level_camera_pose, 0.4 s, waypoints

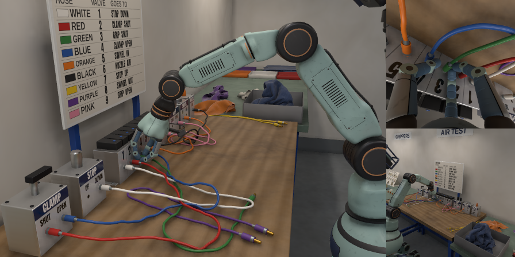R -164 408 1006, -42 90 10, -26 -1 -96, 18, tips 0 -30 146, 10 7 147, -6 6 147. Base. Camera 461, 0 30 95, 100 1 0
R459602502458590510474499404018t500500500i500500500m500500500 B500500500

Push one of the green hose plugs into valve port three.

R458602502460591511473499404029t500500499i502497500m480498505
